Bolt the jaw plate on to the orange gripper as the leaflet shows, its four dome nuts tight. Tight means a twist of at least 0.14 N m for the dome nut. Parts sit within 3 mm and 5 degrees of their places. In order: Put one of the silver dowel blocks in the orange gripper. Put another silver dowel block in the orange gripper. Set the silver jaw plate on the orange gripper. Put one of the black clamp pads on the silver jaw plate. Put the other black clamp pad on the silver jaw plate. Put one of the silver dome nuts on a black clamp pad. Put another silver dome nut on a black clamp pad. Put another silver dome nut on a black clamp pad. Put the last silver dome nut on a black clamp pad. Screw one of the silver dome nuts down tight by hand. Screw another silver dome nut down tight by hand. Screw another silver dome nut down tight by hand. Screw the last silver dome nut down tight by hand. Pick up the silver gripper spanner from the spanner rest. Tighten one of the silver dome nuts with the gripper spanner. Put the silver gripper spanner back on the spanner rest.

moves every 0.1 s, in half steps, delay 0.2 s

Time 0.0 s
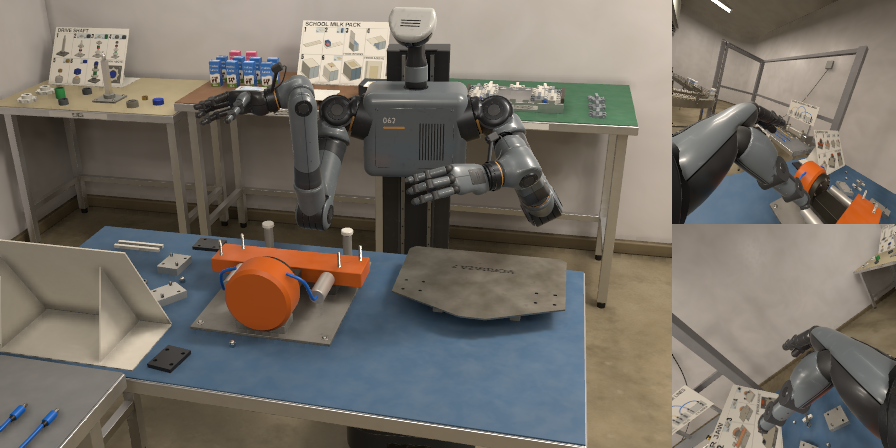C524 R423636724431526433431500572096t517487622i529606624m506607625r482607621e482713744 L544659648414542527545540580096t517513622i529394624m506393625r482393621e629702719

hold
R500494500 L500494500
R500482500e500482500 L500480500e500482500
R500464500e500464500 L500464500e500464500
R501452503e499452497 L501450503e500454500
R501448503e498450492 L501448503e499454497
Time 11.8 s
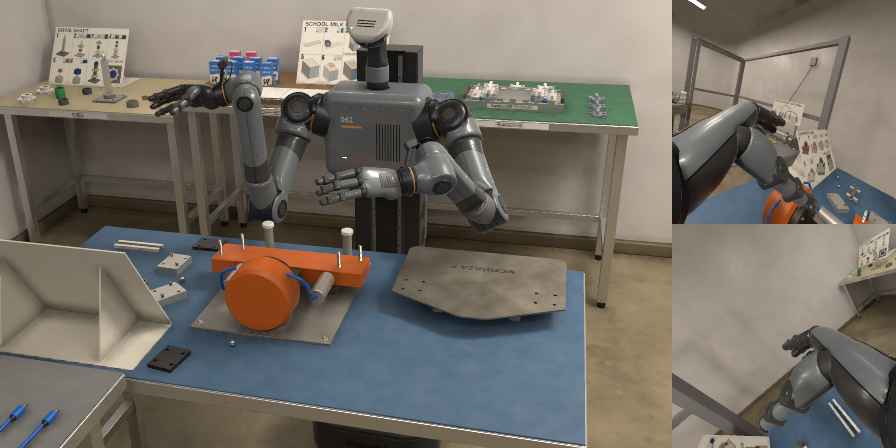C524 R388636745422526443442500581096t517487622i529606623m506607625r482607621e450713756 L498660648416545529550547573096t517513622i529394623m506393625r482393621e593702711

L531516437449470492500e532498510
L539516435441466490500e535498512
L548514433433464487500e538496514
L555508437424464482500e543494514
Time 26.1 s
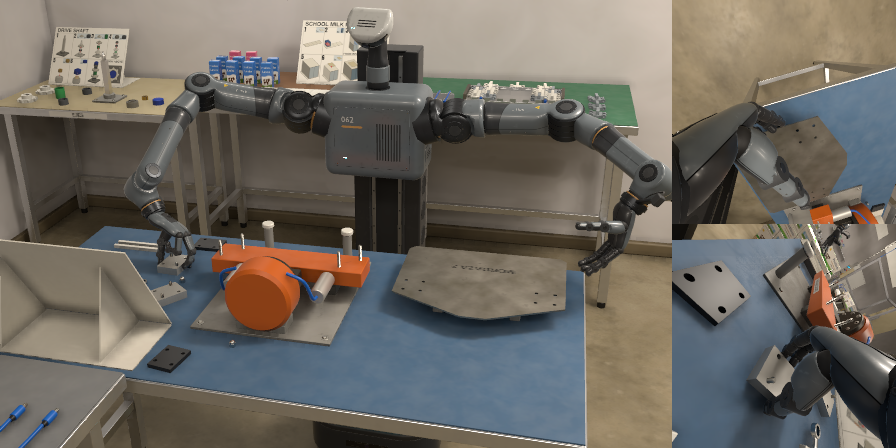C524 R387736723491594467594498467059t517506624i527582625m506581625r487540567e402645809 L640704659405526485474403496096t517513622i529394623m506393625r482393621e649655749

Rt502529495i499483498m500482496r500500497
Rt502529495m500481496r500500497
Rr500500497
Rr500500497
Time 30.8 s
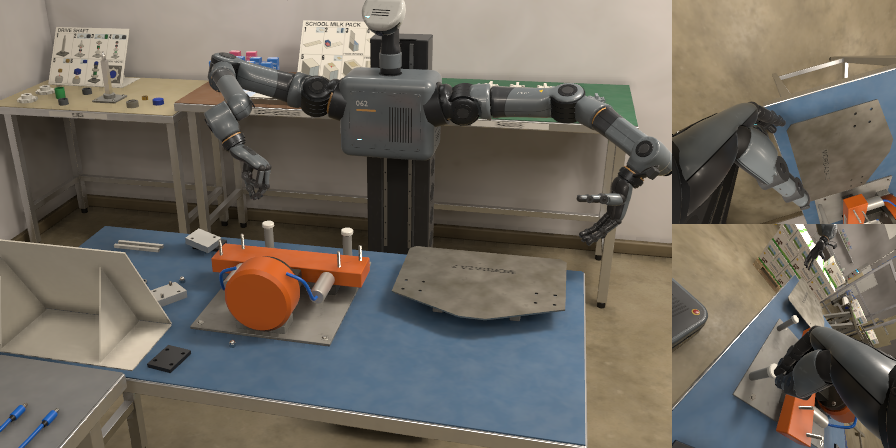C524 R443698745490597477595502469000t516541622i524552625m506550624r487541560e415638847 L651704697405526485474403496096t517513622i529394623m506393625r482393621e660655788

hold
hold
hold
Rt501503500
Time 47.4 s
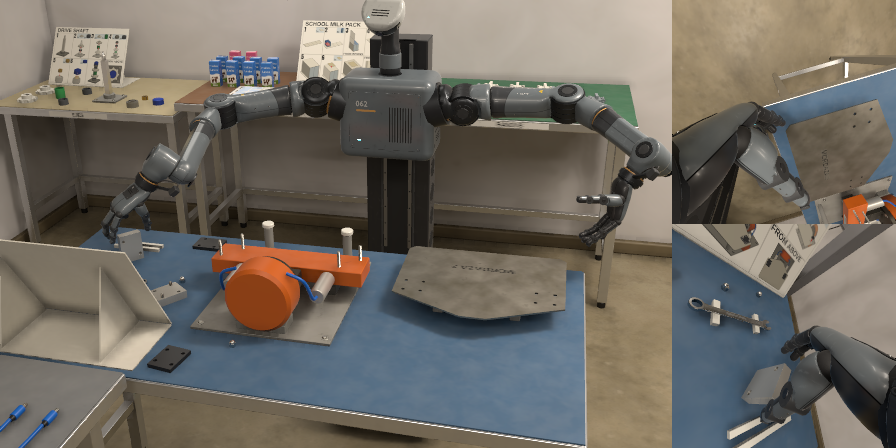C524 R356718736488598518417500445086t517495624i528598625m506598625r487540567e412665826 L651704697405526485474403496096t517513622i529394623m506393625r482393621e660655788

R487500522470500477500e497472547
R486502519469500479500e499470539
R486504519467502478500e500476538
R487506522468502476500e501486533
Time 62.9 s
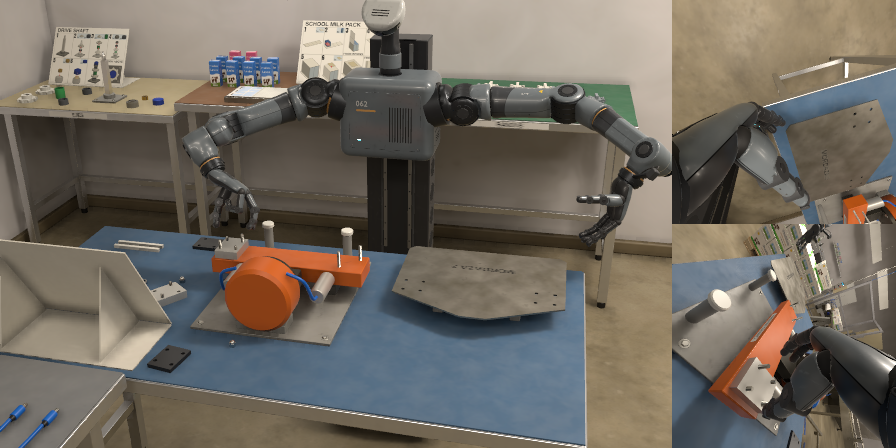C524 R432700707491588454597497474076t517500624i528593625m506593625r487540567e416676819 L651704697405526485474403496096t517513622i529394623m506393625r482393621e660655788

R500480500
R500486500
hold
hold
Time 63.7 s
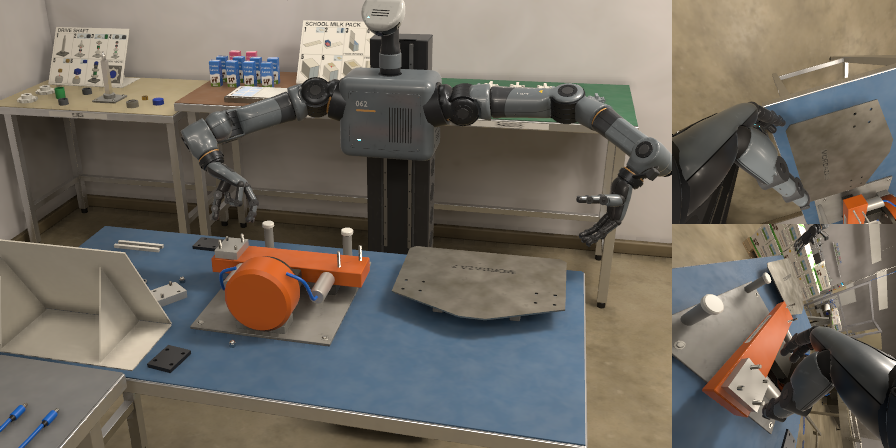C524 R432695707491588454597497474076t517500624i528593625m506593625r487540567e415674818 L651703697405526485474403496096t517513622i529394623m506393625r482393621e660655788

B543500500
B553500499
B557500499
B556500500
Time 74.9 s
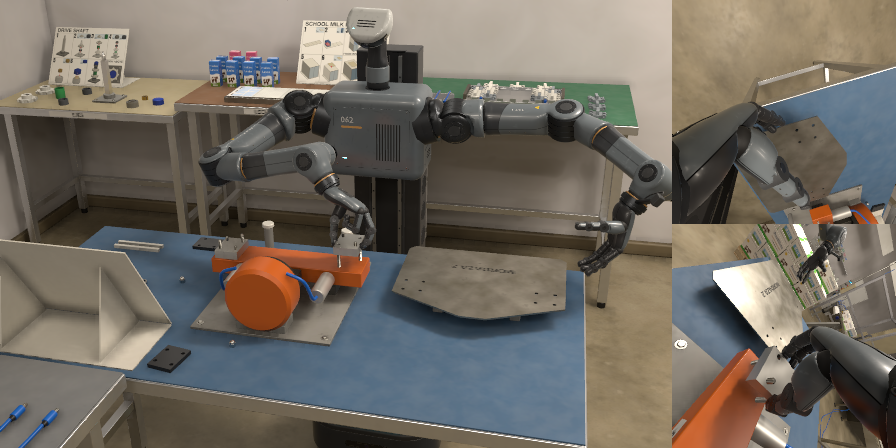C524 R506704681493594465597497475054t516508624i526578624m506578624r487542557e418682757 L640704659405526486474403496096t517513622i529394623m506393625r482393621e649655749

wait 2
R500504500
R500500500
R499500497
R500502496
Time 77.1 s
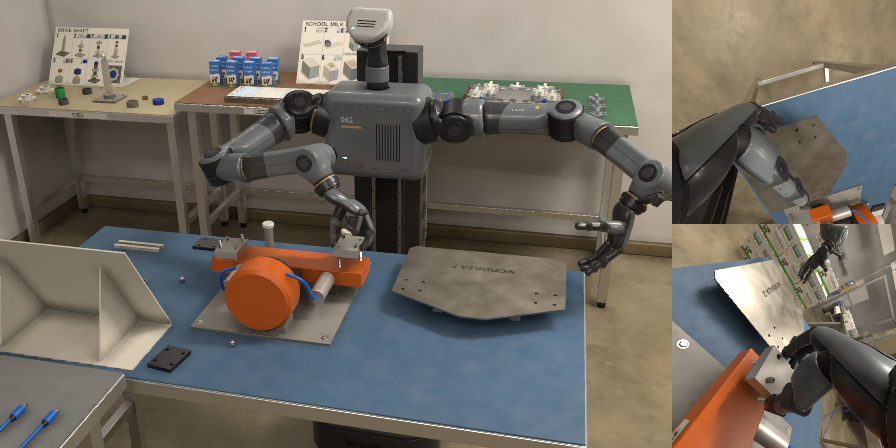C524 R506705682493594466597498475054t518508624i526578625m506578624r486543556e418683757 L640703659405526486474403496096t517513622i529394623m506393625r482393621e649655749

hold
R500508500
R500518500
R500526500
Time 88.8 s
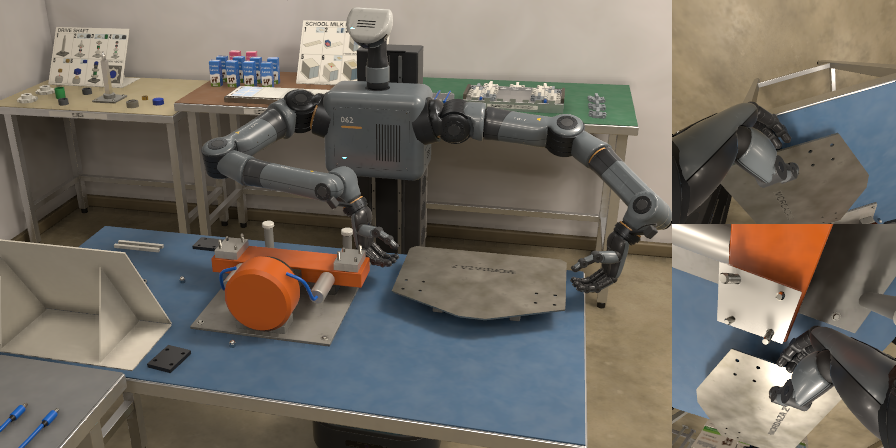C524 R530719690578526443479597515032t517522624i526570625m506571624r485572621e421675750 L639724661405526485475403496033t517479624i526430625m506429625r485428621e649666750

R499528502 L500514500
R500520500 L500510500m500499500
R500514500m500500499 L500508500
R500510500 L500508500
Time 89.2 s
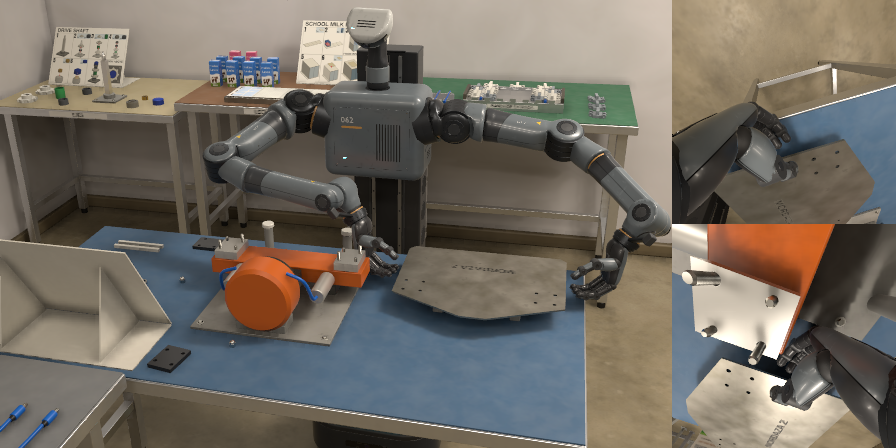C524 R530726691578526443479597515031t517523624i526571625m506571625r485571621e422678751 L640729661405526485475403496032t517477623i526429625m506429624r485428621e649669749

R500510500 L500508500
hold
hold
hold
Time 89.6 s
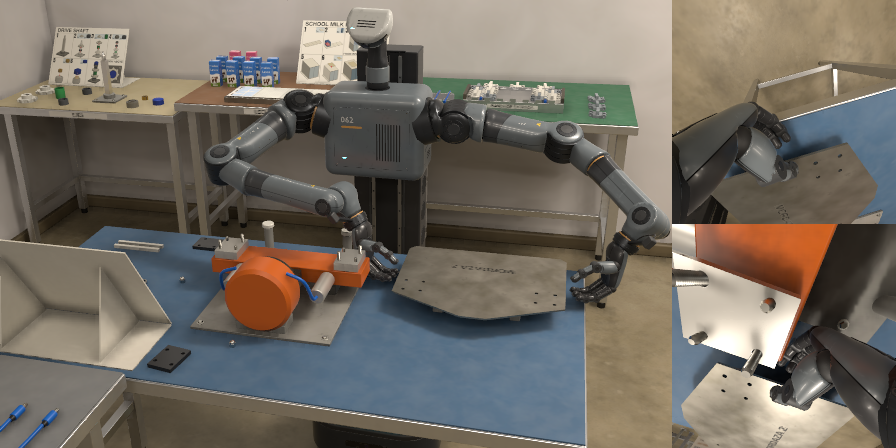C524 R530728690578526443479597515031t517523624i526571625m506571624r485571621e422680751 L640730661405526485474403496032t517478624i526429625m506429624r485428621e648670749

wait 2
R510500499 L491500504500498500500
R522500495 L477500507
R530500493 L468502511
R534500490e529500475 L463500510
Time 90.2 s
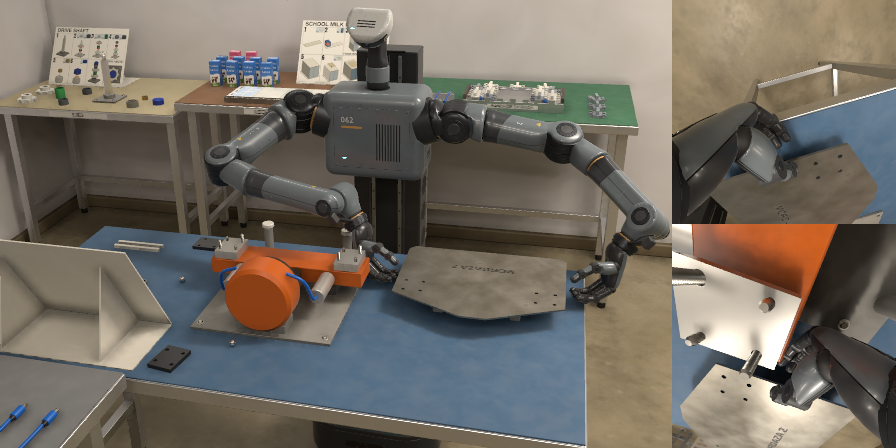C524 R531728690578526443479597515032t517523624i526571625m506571624r485571621e423680750 L639731661405526484474403496032t517478624i526429625m506429624r485428621e649670749

R534502490 L464500509
R531500491 L469500509
R522502495 L477500507
R512500496 L485500505
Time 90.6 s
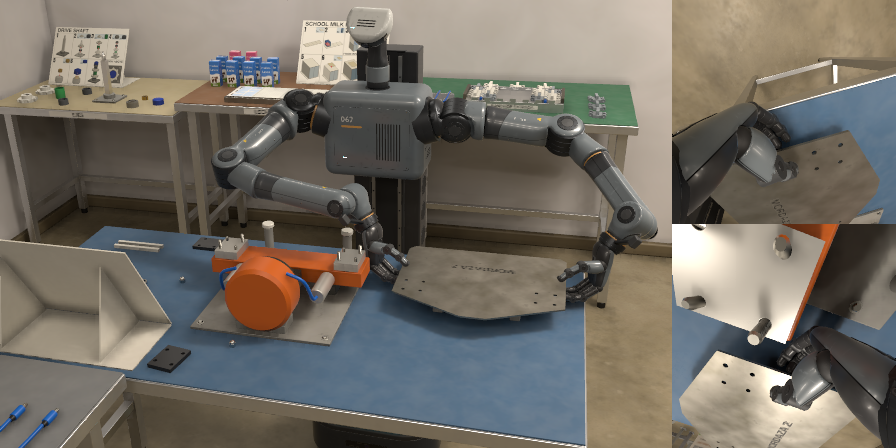C524 R538729688578526443479597515032t516523624i526571625m506571624r485571621e428681745 L632731663405526484474403496032t517478624i526429625m506429624r485428621e650666753

R504500498
hold
hold
hold
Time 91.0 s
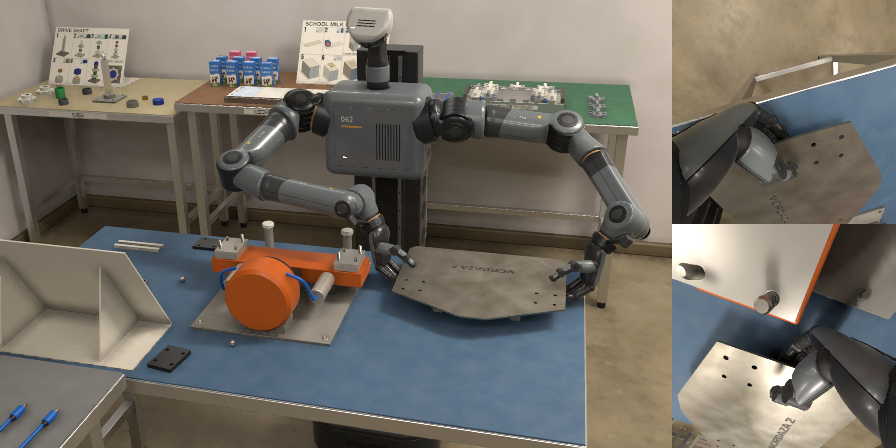C524 R541729687578526443479597516031t516523624i526571625m506571624r485571621e431681743 L628731665405526484474403496032t517478624i526429625m506429624r485428621e650665755

hold
Rt500505500i499494500m500496500r500496500 Lt500495500i500505500m500505500r500505500
hold
Rt500505500i499494500m500496500r500495500 Lt500495500i500505500m500505500r500505500
Rt500504500i499494500m500496500r500496500 Lt500496500i500505500m500505500r500505500
Rt500504500i499494500m500496500r500496500 Lt500496500i500505500m500505500r500505500
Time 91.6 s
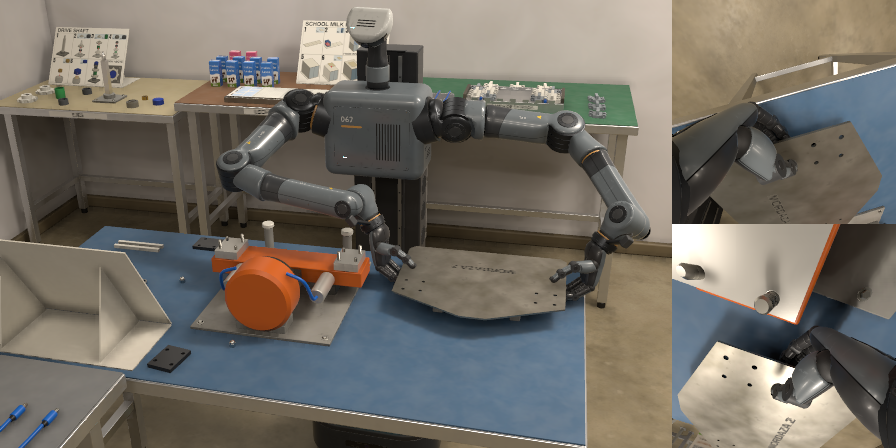C524 R541729687578526443479597516023t517527624i525566625m506568624r486568621e431681743 L628731665405526484475403496024t517473624i525433625m506433624r486433621e650665755

Rt500504500i499493499m500496500r500496500 Lt499496500i500505500m500505500r500506500
Rt500504500i499493499m500495500r500496500 Lt499496500i500505500m500505500r500506500
Rt500504500i499494500m500496500r500495500 Lt500496500i500505500m500505500r501506500
Rt500504500m500495500r500495500 Lt500496500i500505500m500505500r501506500
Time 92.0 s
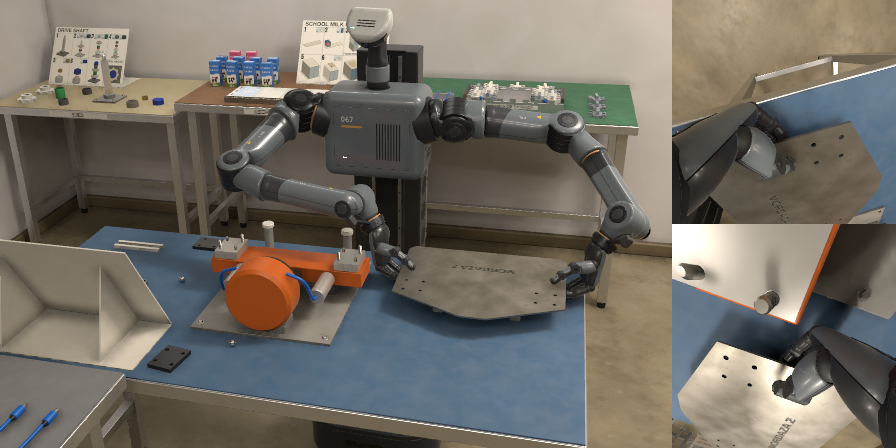C524 R541729687578526443479597516012t517532624i525558625m506563624r486563621e431681743 L628731664405526484475403496013t517469624i525439625m506439625r486439621e650665755

Rt500505500i500501500m500495500r500495500 Lt500495500i500505500m500505500r500504500
Rt500505500m500495500r500495500 Lt500495500i499506500m500503500r500500499
Rt500505500m500495500r500495500 Lt500495500i500501500m500500499
Rt501504499i500496499m500499500r500499500 Lt500499500i500503499m500502499r500502499
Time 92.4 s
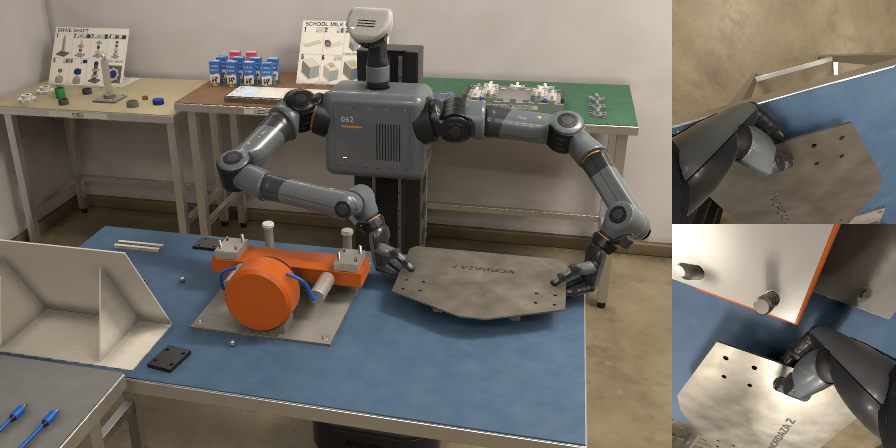C524 R541729687578526443479597516003t517537624i524556625m506557625r487557621e431681743 L628731665405526484474403496003t517464624i524444625m506444625r487444622e650665755

Rt502515494i499489497m500496498r500496498 Lt501489496i499509496m500505498
Rt503525488i499484493m500493495r500494498 Lt503479491i499516494m500509497r500504499
Rt504528486i499483492m500492495r500494498 Lt504472486i498519491m500511495r500505498
Rt504528487m500491496 Lt504474487m500510495r500505498
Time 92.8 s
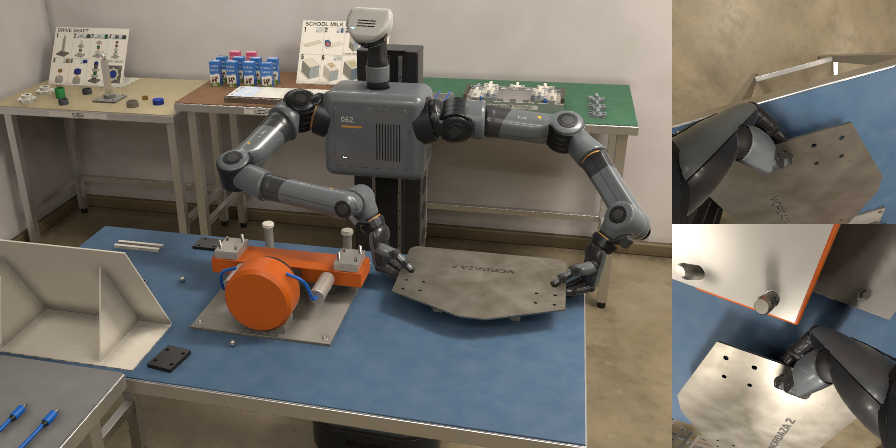C524 R541729687578526443479597515000t517539623i524555625m506556625r487556621e431681743 L628731664405526484475403496000t517461623i524445625m506445625r487444621e650665755

Rr500494497 Lt504473487i498519491m500511495
Rm500491496
hold
R501496503496500502500 L499494502497500501500
R501492503489500503500 L499490502489500503500
R500486504482500503500 L499486502482500506500
R500478504479500504500 L499480502478500505500
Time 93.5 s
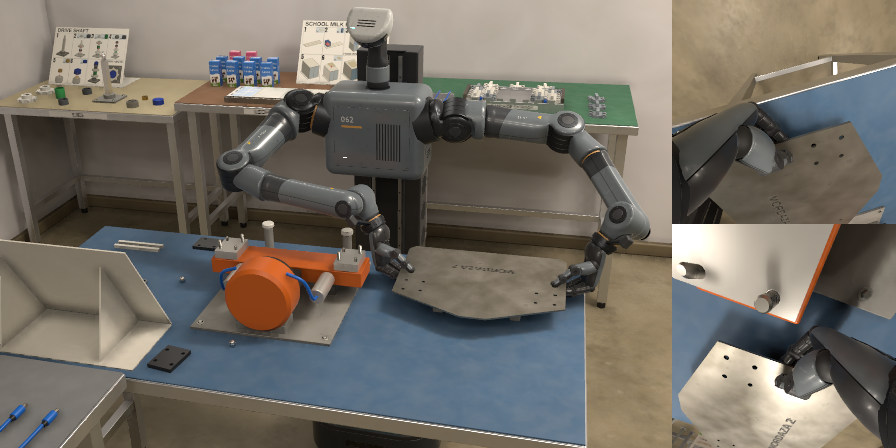C524 R541729687578526443478597514000t516540623i524555624m506555625r487556621e431681743 L628731664405526484475403496000t516460623i524446625m506445625r487444621e651665755

R500470504479500504500t504524488i498480492m500490495 L499470502478500505500t504475488i498521490m500511494
R500458504482500503500t504524488m500490495r500496498 L499458502481500505500t504478489i498524489m500513493
R500450507487498502500 L498450503486500503500t503477488i498524490m500512494
R498442508 L497440505
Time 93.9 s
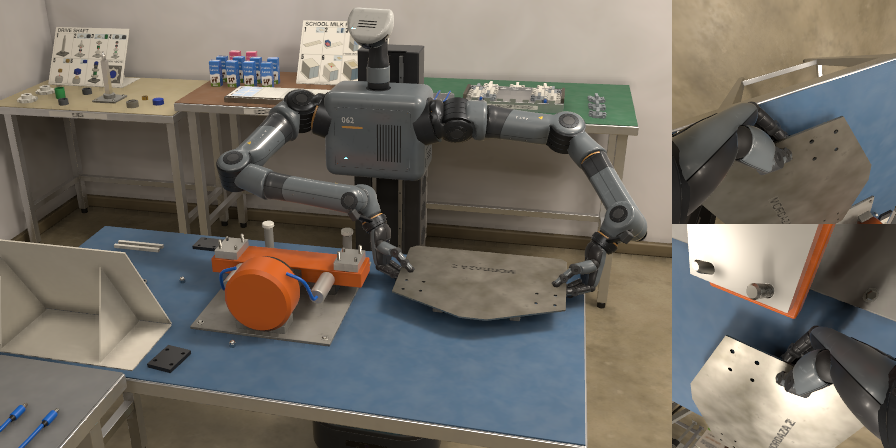C524 R541727687577521440475597502000t517545622i525560626m506558626r487556621e431681743 L628730664404520481478403509000t517456622i525441626m506443626r487445621e652666761

R496450507 L497446505
R497464505e497488498 L497462505e502484501
R497482505e502492497 L497478505e498492499
Re499492497 Le499496497
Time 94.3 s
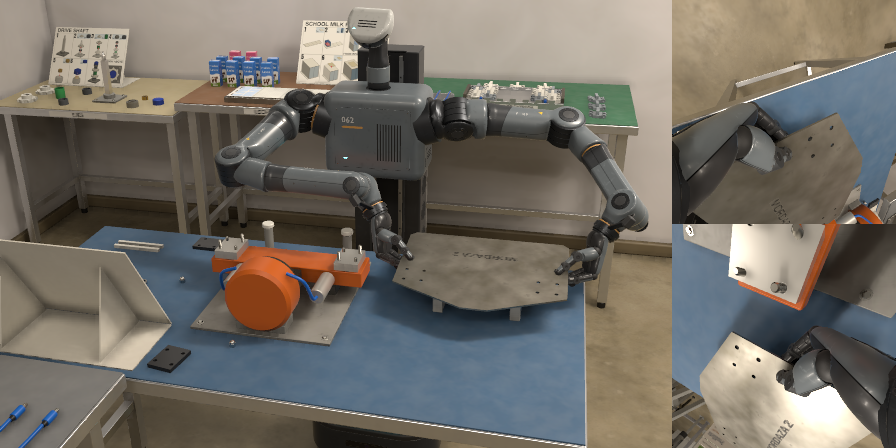C524 R541718687577519439473596497000t518547621i525563627m506559626r487556621e430677743 L629721664404518480479403514000t518455621i525440627m506443626r487446620e652663763

hold
R498490508
hold
hold
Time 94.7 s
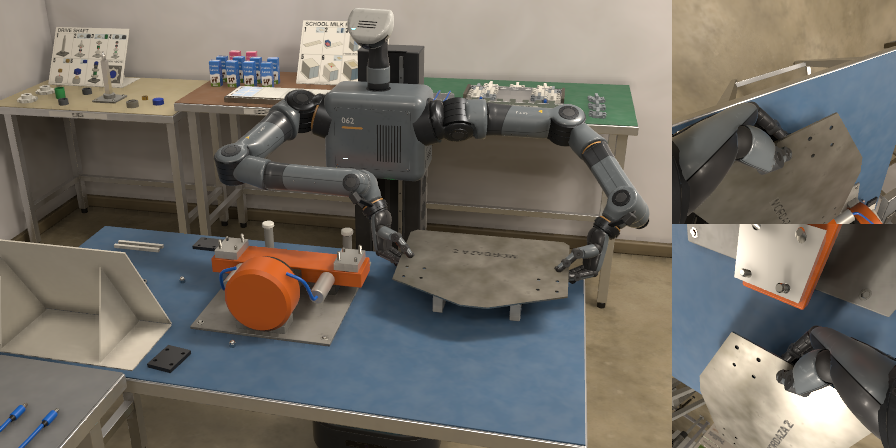C524 R541717687577519439473596497000t518547621i525563627m506559626r487556621e430676742 L629720664404518480479403514000t518455621i525439627m506443626r487446620e652662763

hold
R490468508496500500500 L490466508
R484442511 L482440510497500501500
R474414512496500500500 L473414514495500501500
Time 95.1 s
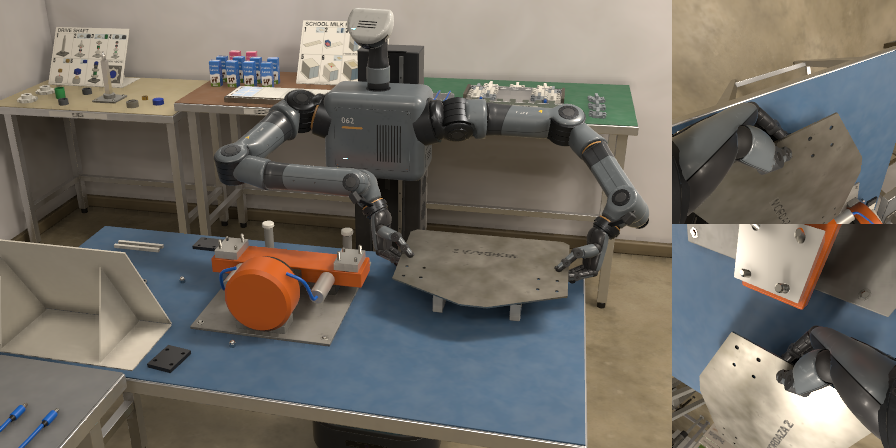C524 R541717687577519439473596497000t518547621i525563627m506559626r487556621e430676742 L629719664404517480479403514000t518455621i525439627m506443626r487446620e652662763

R465404516496500500500 L464402518
R447412522 L447410522495502501500e504506533
R428434526496500500500 L428430526493502503500e502532536
R412462529495500501500 L411458530e500534535
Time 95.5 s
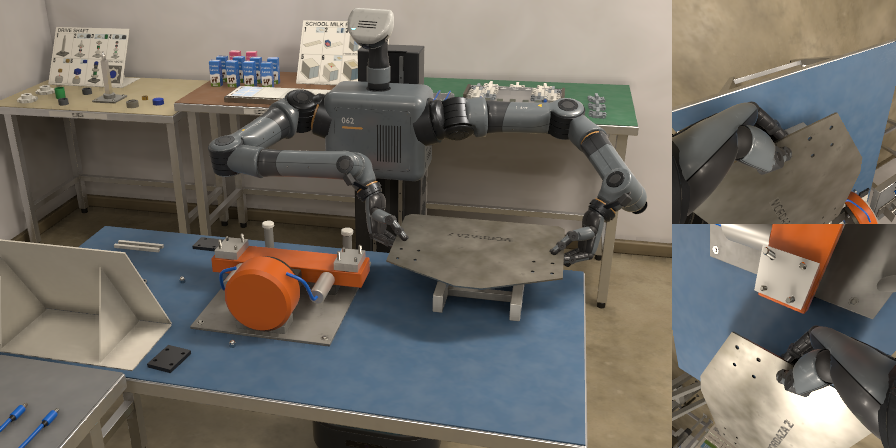C524 R537703688577519439473596495000t518548621i525563627m506559626r487556621e426669744 L624706665404517479480403515000t518454621i525439627m506443626r487446620e653658768

R403478532 L403474532495500501500e498530529
R399490535496500500500 L399488535495500501500e497530524
R398490534494500499500 L399488535
R402490534 L402488534
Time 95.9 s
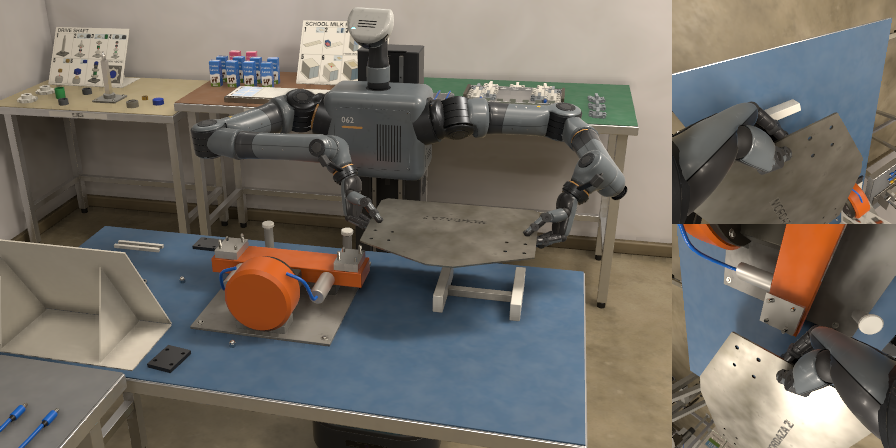C524 R520695694577518438472596493000t518548621i525563627m506559626r487556621e412662758 L607698670403516479480403517000t518454621i525439627m506443626r487446620e653664776

R402492534 L404490535496502502500
R400492533 L404490535e499510502
R400492533 L402490534497500501500e500510493
R400492533 L402490534
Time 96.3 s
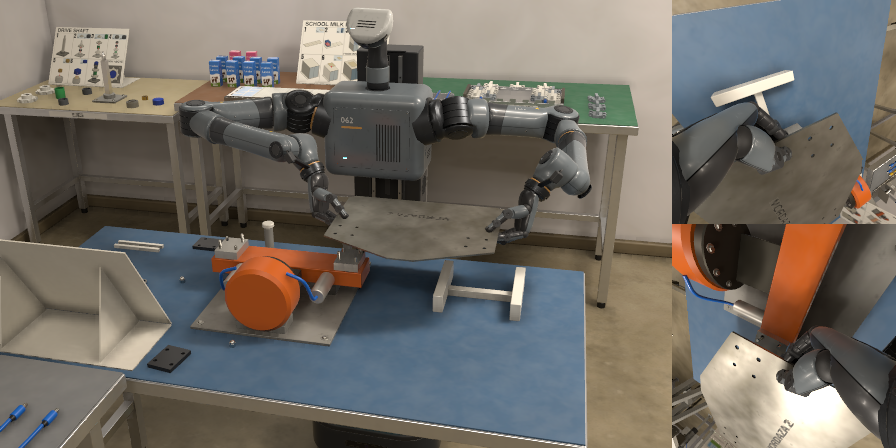C524 R499695701577517438471595492000t518548621i525563627m506559626r487556621e401654784 L586698677403515479481404519000t518454621i525439627m506443626r487446620e653667778

R402492534 L404492535
R402490534497502498500 L404490535
R401492531 L404492535
R398492529497502501500 L404492535
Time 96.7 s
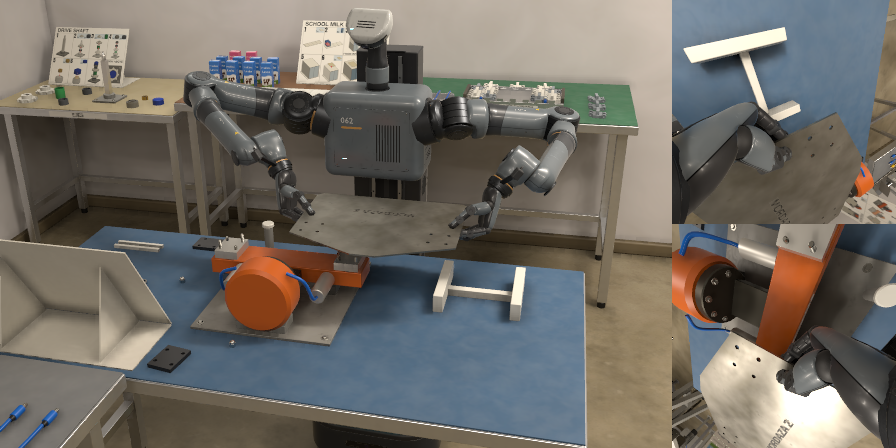C524 R478695707577518439471595492000t518548621i525563627m506559626r487556621e403641810 L565698683403515479481404520000t518454621i525439627m506443626r487446620e653666775

R400494530e538470561 L405492533
R400494533e532484555 L403490532
R402494534 L406492532
R404498535 L406496532
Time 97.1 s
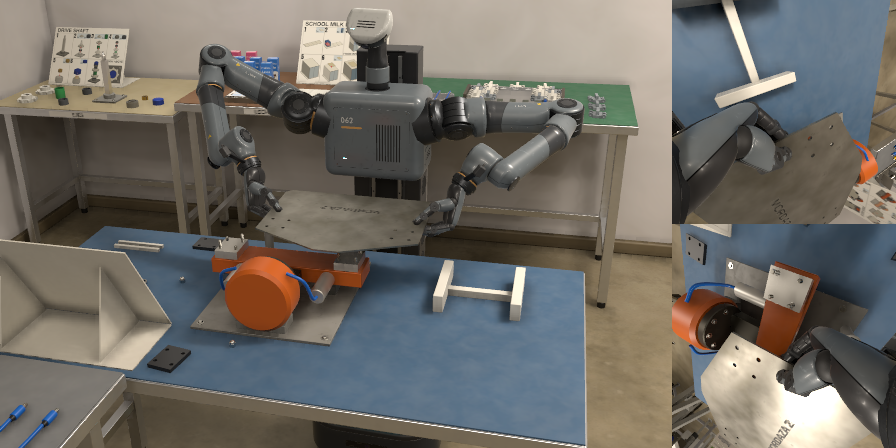C524 R458695713577518438471595491000t518548621i525563627m506559626r487556621e412628826 L544698690403514479481404520000t518454621i525439627m506443626r487446620e652656763

R409502534 L412500529e406366401
R431512528 L433510522e403392425
R454520521 L455518517e412428444
R472522516 L472522511e432460458
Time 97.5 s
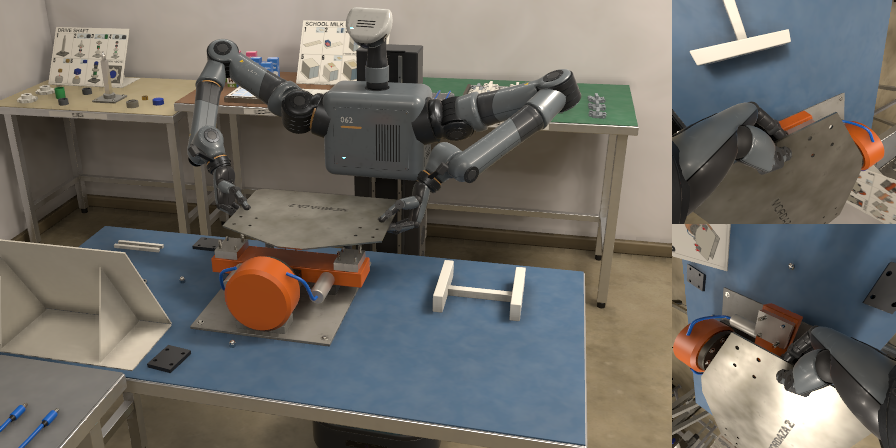C524 R437696719577517438471595491000t518548621i525563627m506559626r487556621e417626833 L524699696403515479481404519000t518454621i525439627m506443626r487446620e638630741

R484516511 L484518507
R494510510 L492512505499500502500
hold
R503494507
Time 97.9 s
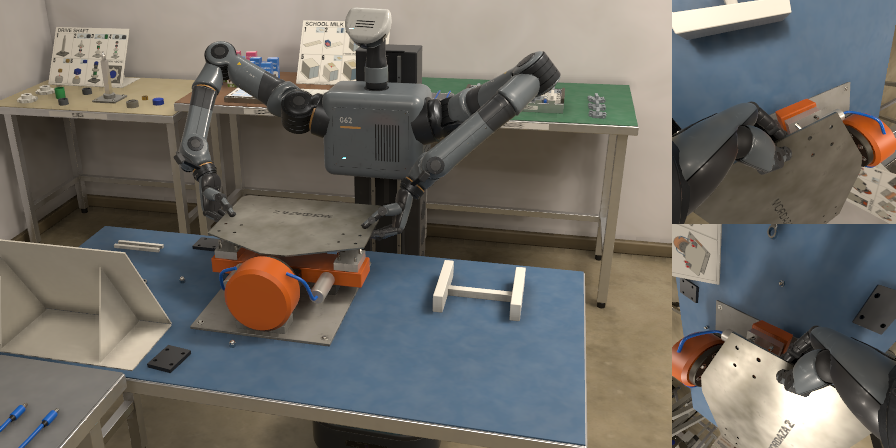C524 R429702722577517438472596491000t518548621i525563627m506559626r487556621e416628833 L516705699403515479481404520000t518454621i525439627m506443626r487446621e623620731

R503492507
hold
hold
hold
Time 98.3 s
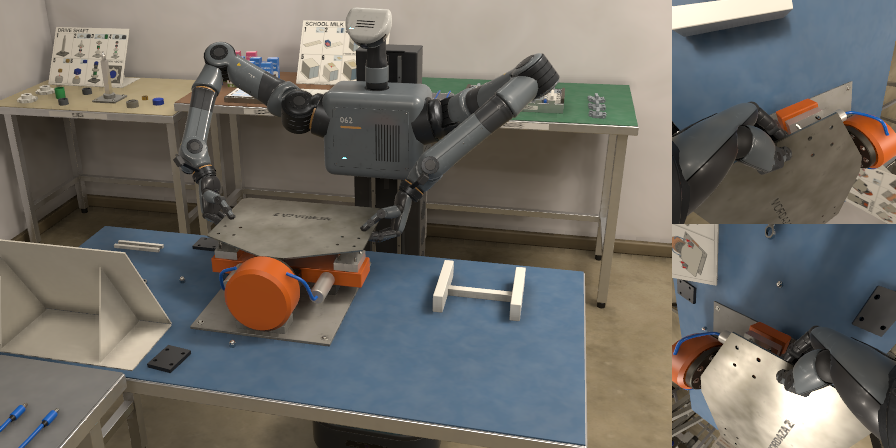C524 R428703722577517438472595491000t518548621i525563627m506559626r487556621e415628832 L516706699403515479481404519000t518454621i525439627m506443626r487446621e622620730

hold
R503488507
R505486508
R505486508
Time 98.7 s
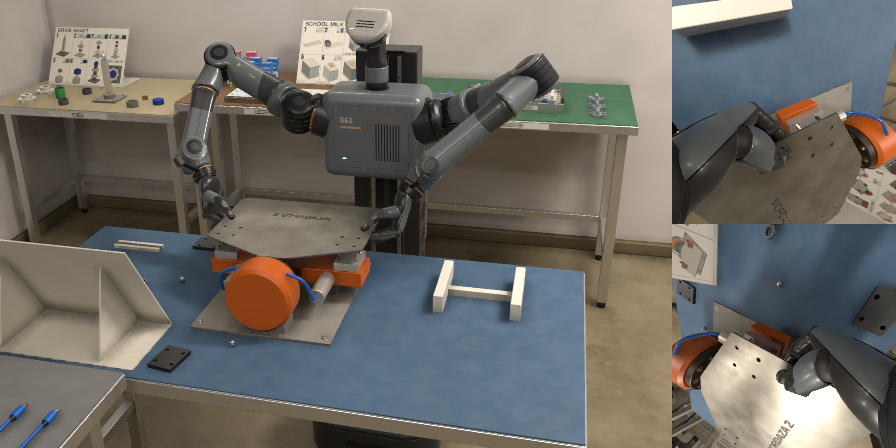C524 R428703722577517438472596491000t518548621i525563627m506559626r487556621e415628832 L515706699403515479481404519000t518454621i525439627m506443626r487446621e622620730

R505488508
R503490507
hold
hold
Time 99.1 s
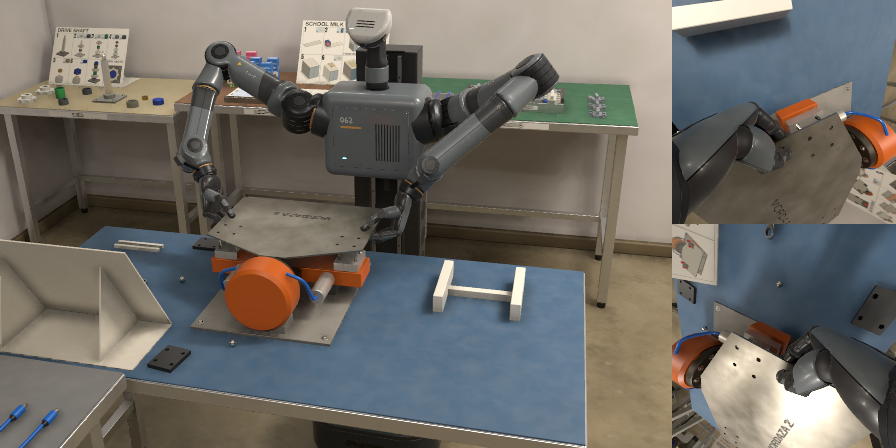C524 R429702723576517438472595491000t518548621i525563627m506559626r487556621e416628833 L516706699403515479481404519000t518454621i525439627m506443626r487446620e622620730

R504494505 L504496505
R505498503 L504500505
R505502503 L506502506
R504504500498498499500 L506504506497498501500
R504502500 L506502506
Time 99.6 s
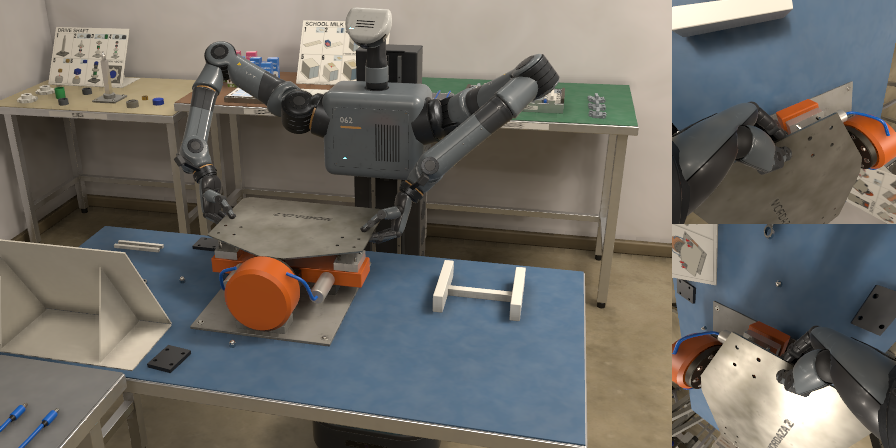C524 R429703723576517438472595491000t518548621i525563627m506559626r487556621e416628833 L516707699403515479481404519000t518454621i525439627m506443626r487446620e622621730

R503498502 L504500505
hold
hold
hold
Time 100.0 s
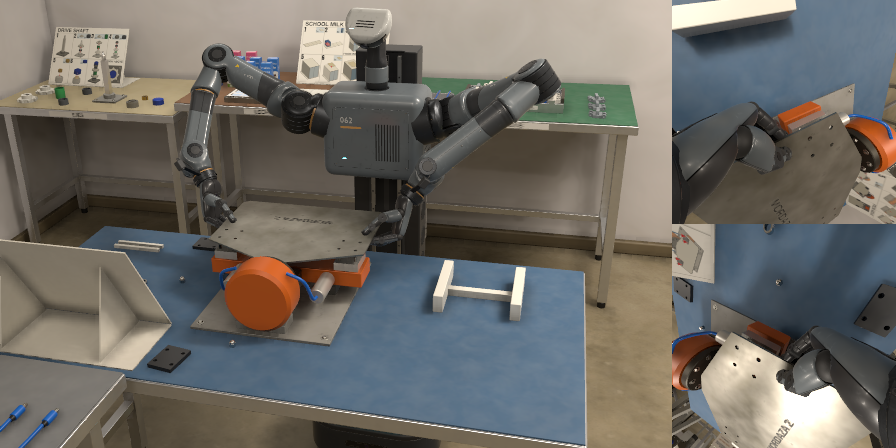C524 R429706722577516438472596491000t518548621i525563627m506559626r487556621e414629831 L516709699404515478481404520000t518454621i525439627m506443626r487446620e623623729

hold
hold
R504494505 L503494507
R504500505497498501500 L502496508497498501500
R503502507 L502498508
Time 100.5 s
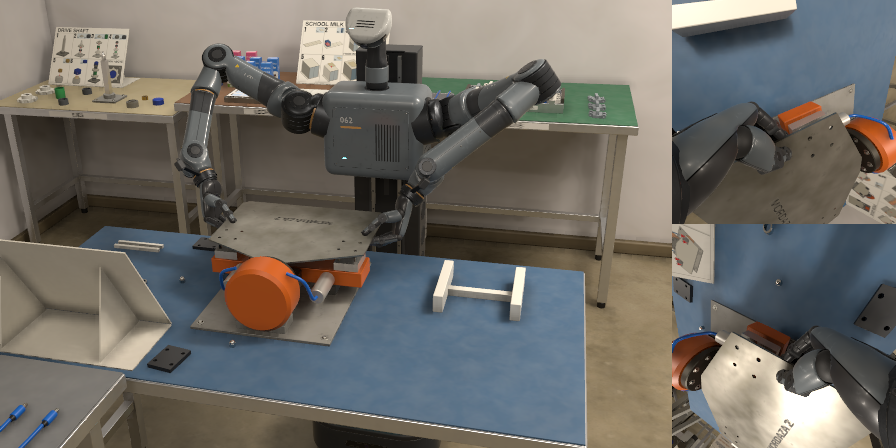C524 R429706722577516438472596491000t518548621i525563627m506559626r487556621e414629831 L516709699404515478481404520000t518454621i525439627m506443626r487446620e623623729

R503502507 L503500507
R504500505498500499500 L503502507
L503500507e495500497
R504492505 Le494496499
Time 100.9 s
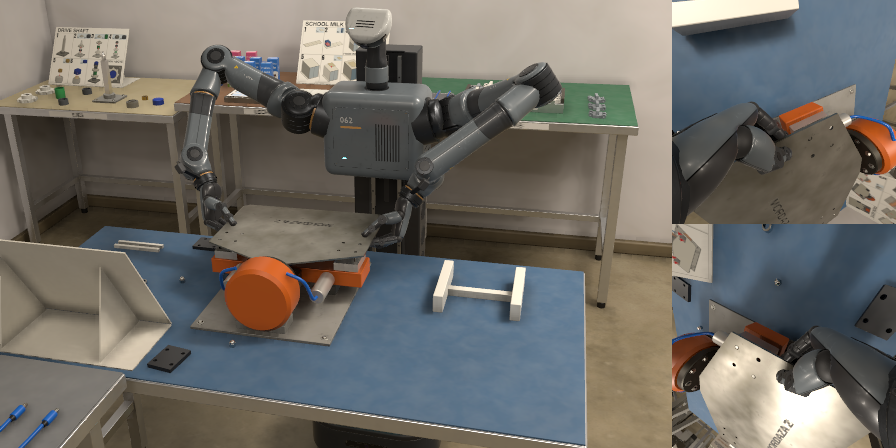C524 R429708722577516439472596490000t518548621i525563627m506559626r487556621e414630831 L516711699404515477480404520000t518454621i525439627m506443626r487446620e624625728

hold
hold
hold
hold
R502494504 L501496505
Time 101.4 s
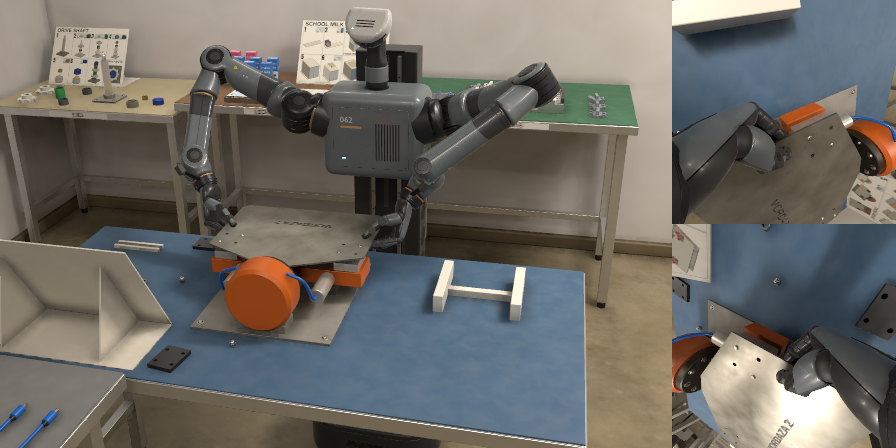C524 R429709722577516439473596490000t518548621i525563627m506559626r487556621e413630830 L516711699404515477480404520000t518454621i525439627m506443626r487446620e623625727

R502498504 L501500505
R502504504 L501504505
R502506504 L501506505e494510494
R504504505 L503506507e494506494
R504502505 L503502507e493504496
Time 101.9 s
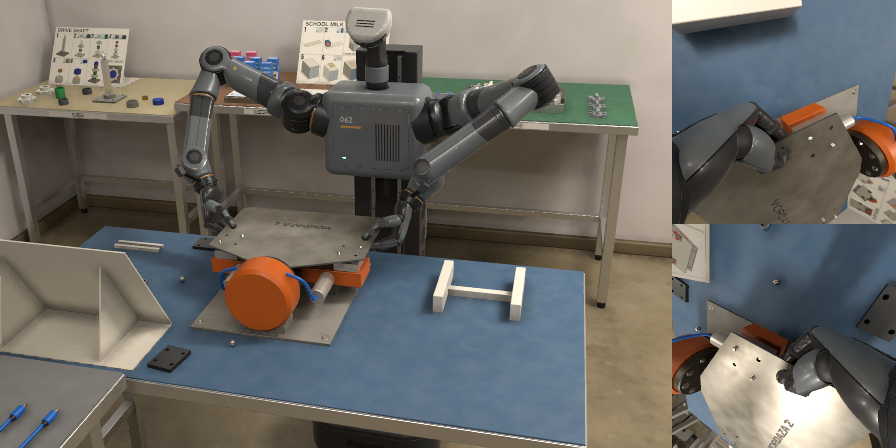C524 R429710722577516439472596490000t518548621i525563627m506559626r487556621e412631829 L516713699404515478480404520000t518454621i525439627m506443626r487446620e622626726

R504498505 L501498505e495504497
R503496507 L501498505e497504498
Le500502500
hold
